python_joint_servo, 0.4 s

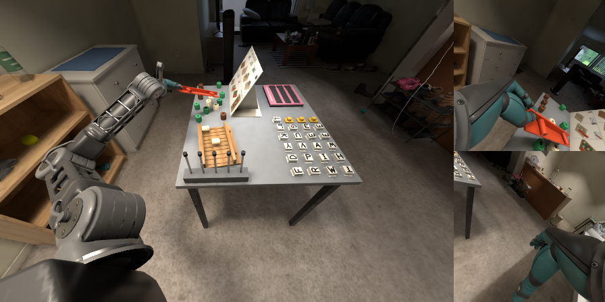R joints 22 114 -15 132 88 -52 43, 433 -365 163, 0 0 -100, 100 0 0, 96, tips 15 -12 123, 21 106 124, 4 106 125, -13 107 122. L joints 119 128 -96 109 38 -62 117, 314 818 207, 82 26 -51, 35 -93 9, 0, tips 15 -38 124, 23 -50 125, 7 -52 125, -10 -43 56. Torso joints 225. Base. Head 63 49. Camera 195 70 557, 30 59 -75, 89 -45 0
right.servo_j([0.392, 1.986, -0.256, 2.313, 1.537, -0.916, 0.752])
right.gripper.move(0.096)
right.move_thumb(0.015, -0.012, 0.123)
right.move_index(0.021, 0.106, 0.124)
right.move_middle(0.004, 0.106, 0.125)
right.move_ring(-0.013, 0.107, 0.122)
left.servo_j([2.081, 2.240, -1.681, 1.903, 0.664, -1.080, 2.038])
left.gripper.move(0.000)
left.move_thumb(0.015, -0.038, 0.124)
left.move_index(0.023, -0.050, 0.125)
left.move_middle(0.007, -0.052, 0.125)
left.move_ring(-0.010, -0.043, 0.056)
torso.move(0.225)
base.move(0.000, 0.000, 0.000)
head.move(1.100, 0.850)

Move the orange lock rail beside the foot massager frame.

right.servo_j([0.390, 1.986, -0.254, 2.312, 1.536, -0.916, 0.753])
left.servo_j([2.064, 2.365, -1.661, 1.904, 0.912, -0.853, 1.769])
left.move_thumb(0.022, -0.073, 0.106)
left.move_index(0.017, -0.029, 0.114)
left.move_middle(0.005, -0.036, 0.115)
head.move(1.098, 0.851)
